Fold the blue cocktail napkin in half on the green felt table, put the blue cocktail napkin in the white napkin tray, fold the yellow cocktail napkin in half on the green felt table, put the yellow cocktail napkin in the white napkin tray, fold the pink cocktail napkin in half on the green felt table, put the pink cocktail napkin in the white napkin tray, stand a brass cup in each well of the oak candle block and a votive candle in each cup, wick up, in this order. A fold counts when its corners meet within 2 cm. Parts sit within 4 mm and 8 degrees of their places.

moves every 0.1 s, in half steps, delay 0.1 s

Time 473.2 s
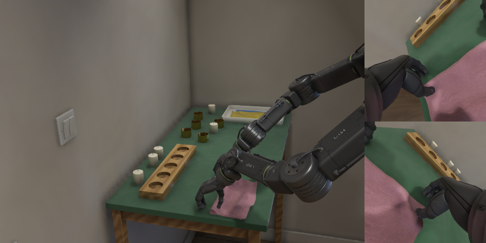C521 R531685587500600500405500532037t513515604i517564606m503564605r490565602l477566592e611614621 L514685542500600500595500468037t513485604i517436605m503436605r490436602l476434592e568623468

hold
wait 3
R503500500
R503502500 L501500499
L503502500
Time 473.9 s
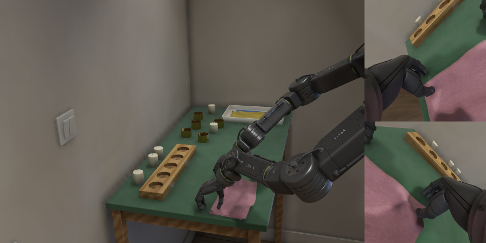C521 R531686586500600500405500532037t513515604i517564606m503564605r490565602l477566592e611614621 L514686542500600500595500468037t513485604i517436605m503436605r490436602l476434592e568623468

R503504500 L503504500
hold
R501504499 L501502499
hold
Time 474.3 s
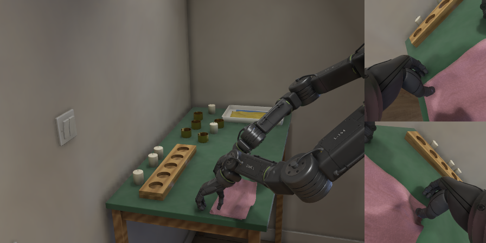C521 R531686587500600500405500532037t513515604i517564606m503564605r490565602l477566592e611614621 L514687542500600500595500468037t513485604i517436605m503436605r490436602l476434592e568623468

R501504499t500500501
hold
R503504500
hold
Rt501500500
hold
Rt501503500i500497500m500497500r500497500l500497500 Lt500497500i500502500m500503500r500503500l500503500
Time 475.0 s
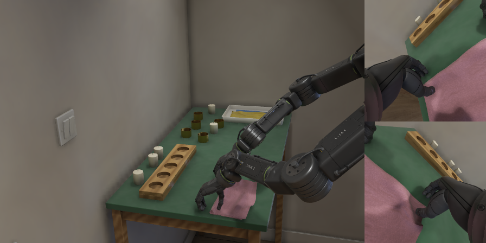C521 R531686586500600500405500532036t512515605i517564606m503564605r490565602l477566592e610614620 L514687542500600500595500468036t513485604i517436605m503436605r490436602l476434592e568623468

R506504500t501505500i500495500m500495500r500495500l500494500 L504502499t500495500i500505500m500505500r500505500l500505500
R509502498i500494500m500495500 L509500498m500505500r500505500l500505500
R511502498t500505500i500494500m500495500r500495500l500495500 L510500496i500505500m500505500r500505500l501505500
R510502496t500505500i500494500m500495500r500495500l500495500 L510502496t500496500i500504500m500505500r500506500l501505500
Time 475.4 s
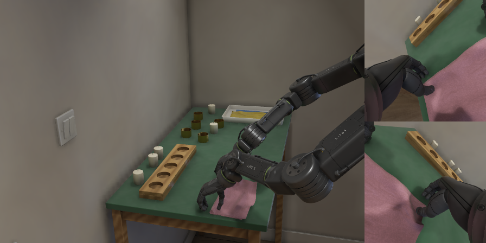C521 R532686586500600500405500532028t512518605i517559606m504559605r490560602l477561592e611614621 L515687542500600500595500468028t513482604i517441605m503441605r490441602l476439592e569623468

R511502498t500505500i500494500m500495500r500495500l500495500 L510502496t500496500i500504500m500505500r500506500l500505500
R513502496t500505500i500494500m500495500r500495500l500495500 L511500498i500505500m500505500r500506500l500505500
R513502496t500505500i500494500m500495500r500495500l501495500 L511500498t500497500i500505500m500505500r500506500l500505500
R513502496t500504500i500494500m500495500r500495500l501495500 L511500498t500497500i500505500m500505500r500506500l500505500
